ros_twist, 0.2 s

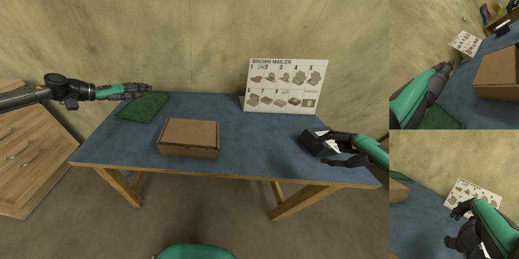R 418 -394 945, 46 35 -81, 85 10 53, 43, tips 15 18 124, 24 76 126, 6 76 125, -10 40 66, -21 39 59. L 587 276 981, 26 -36 -90, -52 73 -44, 29, tips 55 -104 74, 27 -144 97, 4 -153 102, -18 -144 97, -40 -123 85. Base. Head 3 36. Camera 148 4 1287, 72 4 -69, 5 -100 -1

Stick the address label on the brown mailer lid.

right_twist: {linear: {x: -0.034, y: -0.261, z: 0.012}, angular: {x: 0.17, y: -0.26, z: 0.16}}
right_gripper: {position: 0.040}
right_thumb: {thumb_x: 0.000, thumb_y: -0.002, thumb_z: 0.000}
right_index: {index_x: 0.000, index_y: -0.007, index_z: -0.005}
right_middle: {middle_x: 0.000, middle_y: 0.000, middle_z: 0.000}
right_ring: {ring_x: 0.000, ring_y: 0.000, ring_z: 0.000}
right_little: {little_x: 0.000, little_y: 0.000, little_z: 0.000}
left_twist: {linear: {x: 0.000, y: 0.000, z: 0.000}, angular: {x: 0.00, y: 0.00, z: 0.00}}
left_gripper: {position: 0.029}
left_thumb: {thumb_x: 0.000, thumb_y: 0.000, thumb_z: 0.000}
left_index: {index_x: 0.000, index_y: 0.000, index_z: 0.000}
left_middle: {middle_x: 0.000, middle_y: 0.000, middle_z: 0.000}
left_ring: {ring_x: 0.000, ring_y: 0.000, ring_z: 0.000}
left_little: {little_x: 0.000, little_y: 0.000, little_z: 0.000}
cmd_vel: {linear: {x: 0.000, y: 0.000}, angular: {z: 0.00}}
head: {pan: 0.00, tilt: 0.00}
